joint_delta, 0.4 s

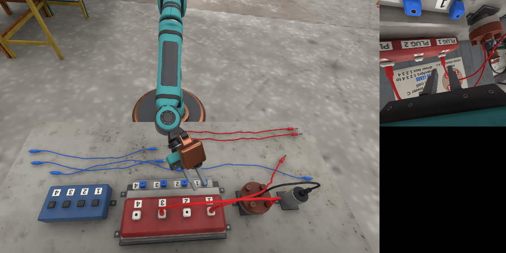R joints 25 -3 115 85 28 -96, 760 -210 168, 93 8 -37, -9 100 1, 24. Base. Camera 892 -354 720, -50 32 -81, 44 89 8

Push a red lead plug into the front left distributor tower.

R485422498121555871500 B500500500
